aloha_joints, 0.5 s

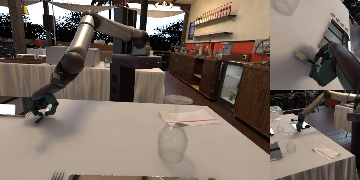R joints 99 79 49 67 78 -64 -72, 161 -643 5, 0 0 -100, -66 -75 0, 0, tips 18 34 106, 19 56 108, 7 44 65, -10 41 58, -21 40 53. Torso joints 673. Camera 773 -811 285, -65 71 -27, 73 68 6
[1.723, 1.380, 0.859, 1.178, 1.356, -1.116, -1.252, 0.00, 0.018, 0.034, 0.106, 0.019, 0.056, 0.108, 0.007, 0.044, 0.065, -0.010, 0.041, 0.058, -0.021, 0.040, 0.053, 0.673]

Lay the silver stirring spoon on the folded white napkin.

[1.741, 1.308, 0.888, 1.208, 1.405, -1.149, -1.292, 0.00, 0.018, 0.038, 0.104, 0.020, 0.052, 0.106, 0.007, 0.045, 0.064, -0.010, 0.043, 0.057, -0.021, 0.041, 0.052, 0.673]
